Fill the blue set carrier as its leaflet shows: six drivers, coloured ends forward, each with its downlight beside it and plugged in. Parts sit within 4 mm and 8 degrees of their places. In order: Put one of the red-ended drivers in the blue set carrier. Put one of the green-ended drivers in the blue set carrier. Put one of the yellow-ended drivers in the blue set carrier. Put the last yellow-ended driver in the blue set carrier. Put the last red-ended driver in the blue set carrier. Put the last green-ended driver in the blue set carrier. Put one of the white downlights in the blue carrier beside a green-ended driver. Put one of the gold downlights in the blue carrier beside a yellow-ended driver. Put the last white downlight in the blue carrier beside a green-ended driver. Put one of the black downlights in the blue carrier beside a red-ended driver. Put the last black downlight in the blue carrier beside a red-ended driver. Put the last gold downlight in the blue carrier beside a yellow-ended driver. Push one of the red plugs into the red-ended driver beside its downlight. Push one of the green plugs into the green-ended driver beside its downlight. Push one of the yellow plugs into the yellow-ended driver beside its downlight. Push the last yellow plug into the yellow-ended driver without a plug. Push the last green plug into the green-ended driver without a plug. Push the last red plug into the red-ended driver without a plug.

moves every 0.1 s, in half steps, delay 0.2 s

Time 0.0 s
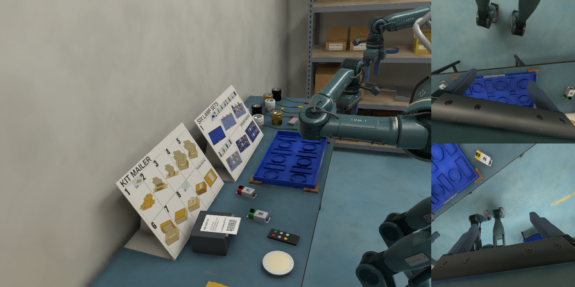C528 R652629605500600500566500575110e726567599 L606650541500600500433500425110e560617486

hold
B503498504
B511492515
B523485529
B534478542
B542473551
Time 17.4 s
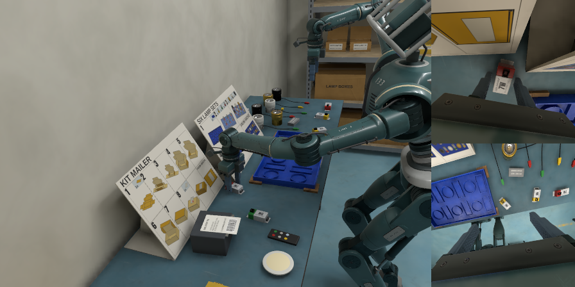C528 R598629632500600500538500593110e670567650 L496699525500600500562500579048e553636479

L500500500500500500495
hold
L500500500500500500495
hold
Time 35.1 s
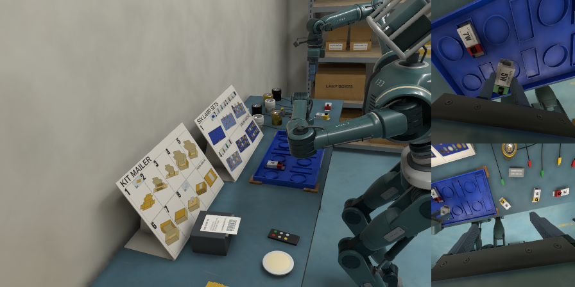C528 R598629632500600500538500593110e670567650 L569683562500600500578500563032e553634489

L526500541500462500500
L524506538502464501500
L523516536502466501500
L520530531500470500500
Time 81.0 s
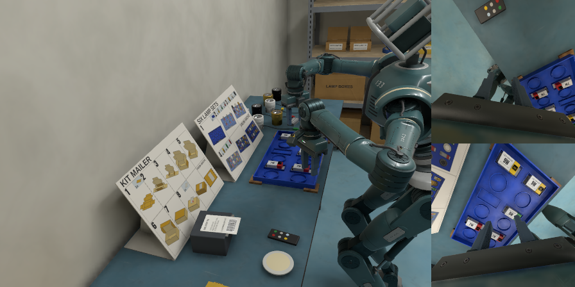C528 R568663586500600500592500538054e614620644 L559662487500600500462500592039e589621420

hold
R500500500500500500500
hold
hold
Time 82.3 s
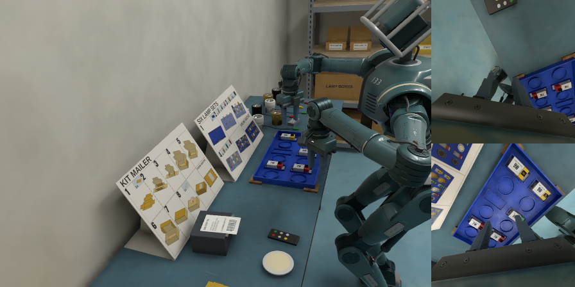C528 R561663587500600500587500550051e602620649 L566662487499600500450500587039e603621424

B515466552
B514468549
B513471544
B511476537
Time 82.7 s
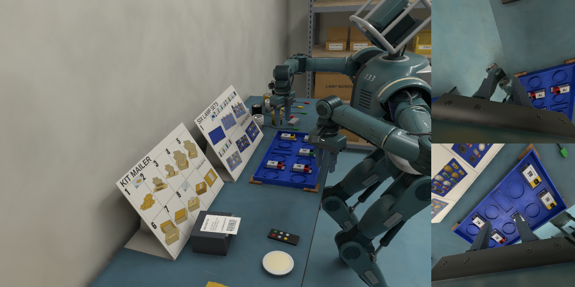C528 R553663586500600500577500564051e580620655 L574662489499600500436500577039e623621434

B508481530
B505488520
B502494510
hold
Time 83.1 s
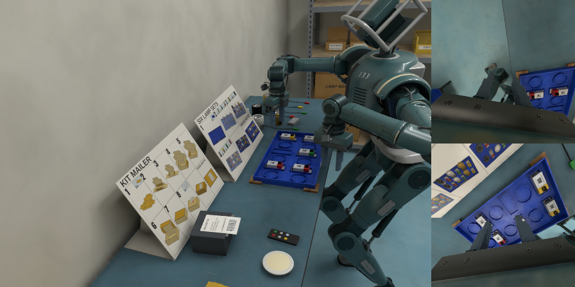C528 R548663585500600500571500571051e569620656 L578662490499600500429500571039e632621440

hold
hold
hold
R496502520500506500500
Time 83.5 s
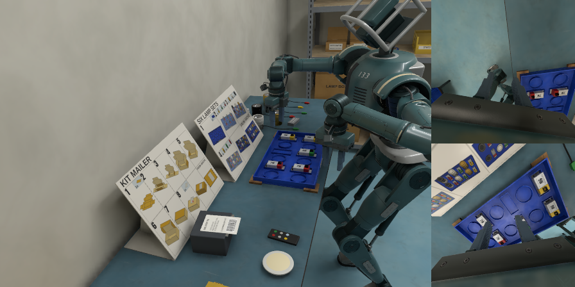C528 R548663585500600500571500571051e568620656 L579662490500600500429500570039e633621440

R492504541500514500500
R486508571500524500500
R481510594500532500500
R480512607500536500500
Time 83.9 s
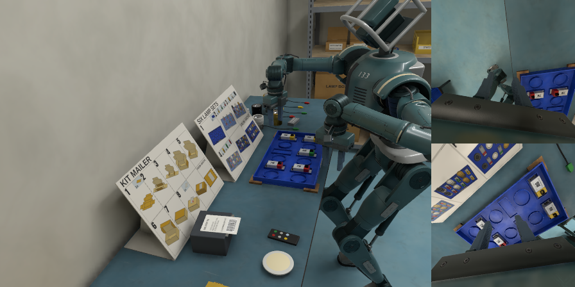C528 R547663591500600500575500566051e570621660 L579662490500600500429500571039e633621440

R479512610500536500500
R477512608500536500500
R477510610501538498500
R479512610501538498500
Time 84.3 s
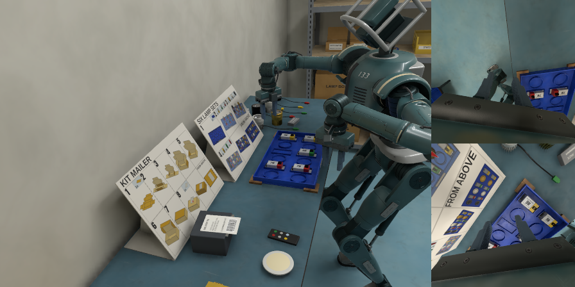C528 R542666616499600500591501541051e581623680 L579662490500600500429500570039e633621440

R480512613502536501500
R479510608502536501500
R477510608500536500500
R479512608500536500500
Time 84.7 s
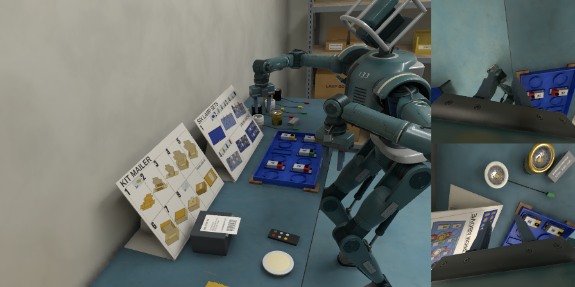C528 R538668637500600500598500518051e589624689 L579662490500600500429500570039e633621440

R480512611500536500500
R479510608502536501500
R479512610502538501500
R479512608500538500500e519496512
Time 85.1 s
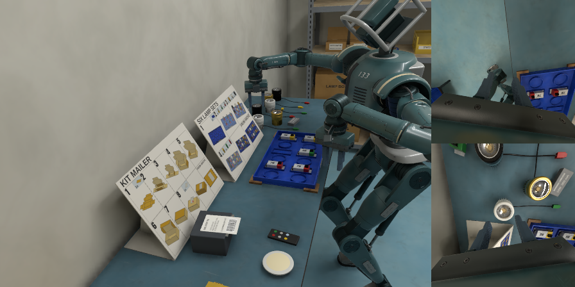C528 R533671660500600500600500491051e598624696 L579662490499600500429500570039e633621440

R479512608500536500500
R480512611502536501500
R479512610502536501500
R478514600502532501500
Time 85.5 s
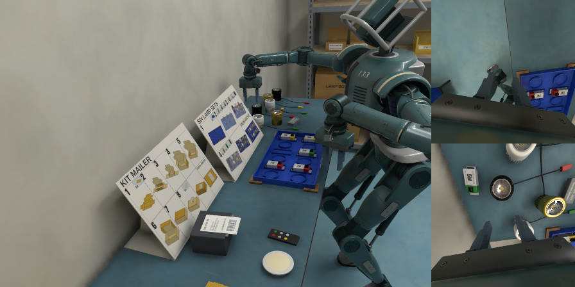C528 R528674686501600500592499461051e602624698 L579662490499600500429500570039e633620440

R478518585502526501500
R479526565502518501500
R481532544
R483528529
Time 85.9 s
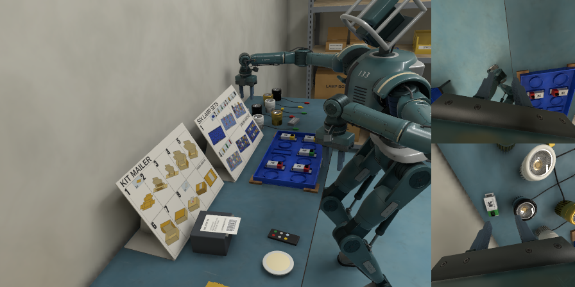C528 R524677705501600500583499444051e598625696 L579662490500600500429500570039e633620440

R487518517
R492508506
R498504501
hold
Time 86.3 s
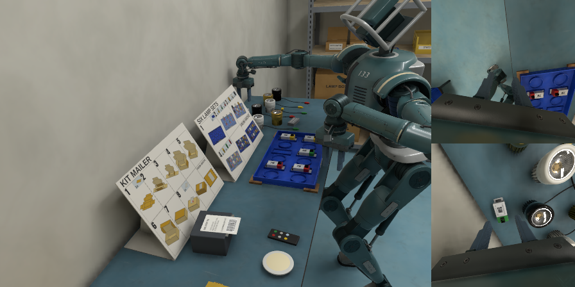C528 R521682709501600500583500444051e595626693 L579662490500600500429500570039e633620440

R500500500
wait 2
R500506500
R498514501498500499503
R498526501
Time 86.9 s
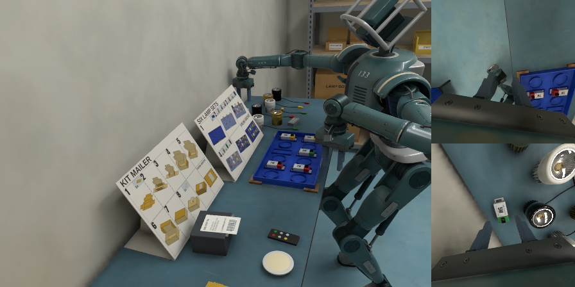C528 R521682709500600501583500444051e595626693 L579662490500600500429500570039e633620440

R496536499500500500497
R498544501
R498546501
R496544501499502502500
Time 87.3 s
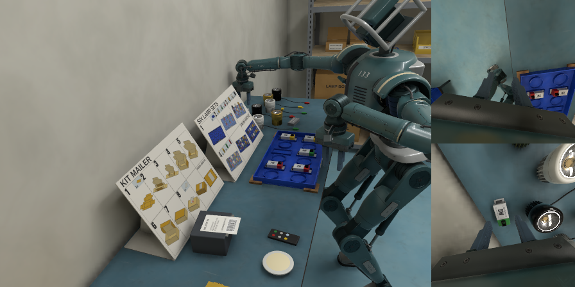C528 R521688709501600500583499444049e594628692 L579662490500600500429500570039e633620440

R496540501
R498530501500500500500
R498518499500500500503
R499508498
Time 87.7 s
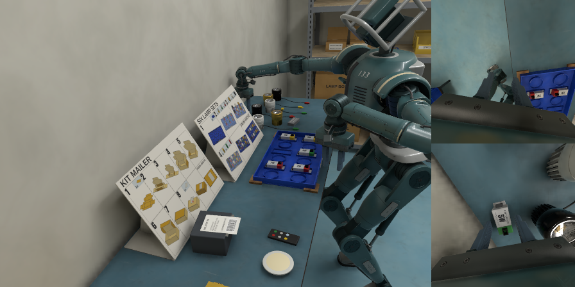C528 R520698710500600500582500443049e592633690 L579662490500600500429500570039e633620440

R500504500500500500496
hold
R500500500
hold
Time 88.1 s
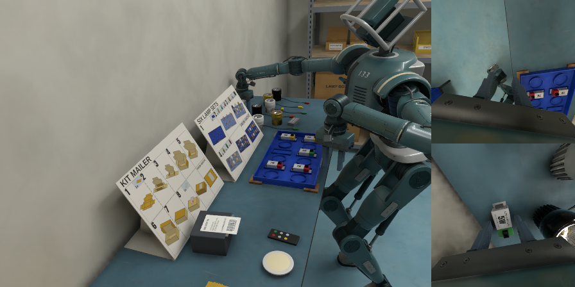C528 R520699709500600500582500443048e591633689 L579662490500600500429500570039e633620440

hold
hold
R500500500500500500495
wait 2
R500500500500500500495
hold
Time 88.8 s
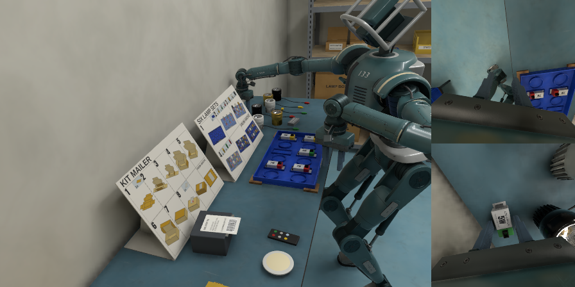C528 R520699709500600500582500443043e591633689 L579662490500600500429500570039e633620440

R500500500500500500495
hold
R500500500500500500495
hold
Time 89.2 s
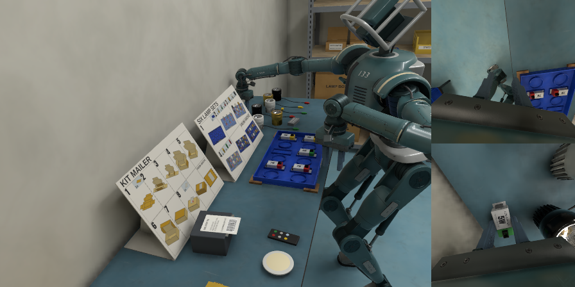C528 R520699709500600500582500443033e591633689 L579662490500600500429500570039e633620440

R500500500500500500495
hold
R500500500500500500504
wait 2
R500486500
R502468501
R502442501
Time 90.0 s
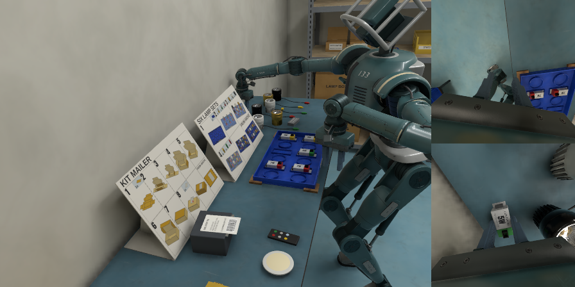C528 R520699709500600500582500443032e591633689 L579662490500600500429500570039e633620440

R502424499
R505414497
R506416493500498500500
R510430480500492500500
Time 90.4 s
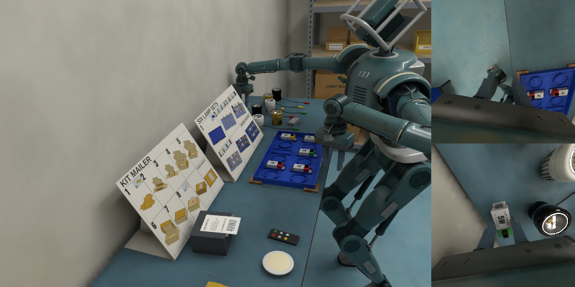C528 R520686709500600500582500443032e594627692 L579662490500600500429500570039e633620440

R515450461500484500500
R525474441498474499500
R530490423498466499500
R535498414501464498500
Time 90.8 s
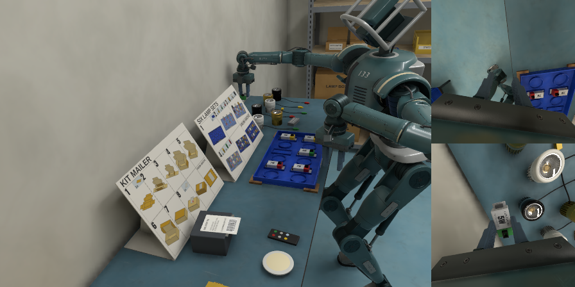C528 R523673705500600500585500448032e597624695 L579662490500600500429500570039e633620440

R536498412501464498500e525494515
R536498412498464499500
R535498414498462499500
R535498414499462498500
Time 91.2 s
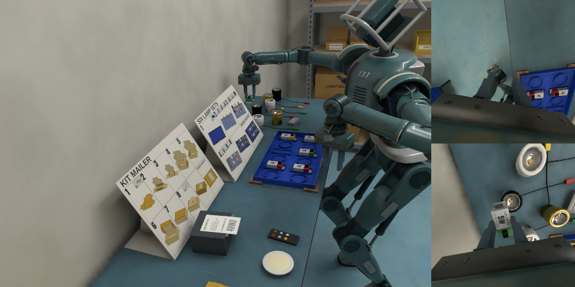C528 R530671686500600501597500474032e605623700 L579662490500600500429500570039e633621440

R535498416499464498500
R533498414498464499500
R533498416500464500500
R533498414500462500500
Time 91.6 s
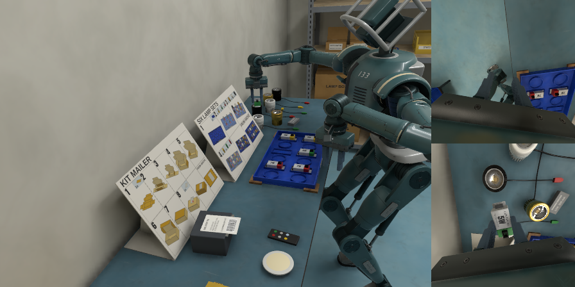C528 R538671668500600500600500501032e605623700 L579662490500600500429500570039e633621440

R533500416500462500500
R531500413498464499500
R529502415498464499500
R522510417501464498500e462500474
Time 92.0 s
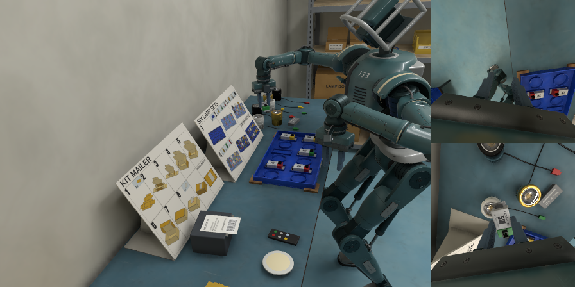C528 R545671650500600501596500528032e601624698 L579662490500600500429500570039e633621440

R516516417501462498500
R509516417500464500500
R509518417498464499500
R509516417498464499500
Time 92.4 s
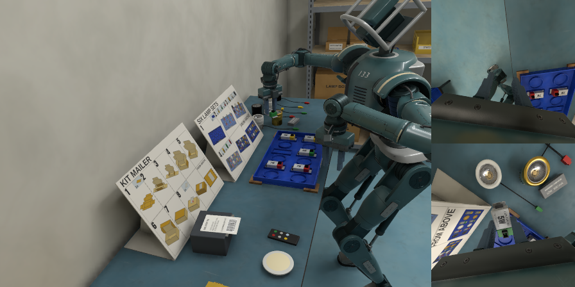C528 R549673632500600501585499553032e592625691 L579662490500600500429500570039e633621440

R509516417500462500500
R509518417499464502500
R509518417500464500500
R509518417500464500500
